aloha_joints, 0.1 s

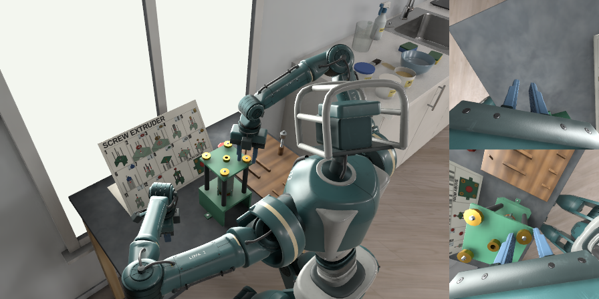R joints 139 8 -113 105 137 -70 131, 332 21 251, 0 0 -100, -80 -60 0, 38. L joints 115 79 -123 124 -92 80 101, 352 340 84, 1 0 -100, 84 -54 1, 22. Torso joints 356. Base. Camera -268 654 1090, 55 -49 -68, -65 -76 2
[2.006, 1.386, -2.146, 2.170, -1.598, 1.395, 1.761, 0.20, 2.431, 0.143, -1.972, 1.840, 2.383, -1.217, 2.288, 0.35, 0.356, 0.000, 0.000, 0.000]

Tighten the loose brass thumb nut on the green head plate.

[2.005, 1.385, -2.147, 2.169, -1.599, 1.393, 1.761, 0.20, 2.346, 0.174, -1.889, 1.840, 2.292, -1.281, 1.902, 0.35, 0.356, 0.000, 0.000, 0.000]
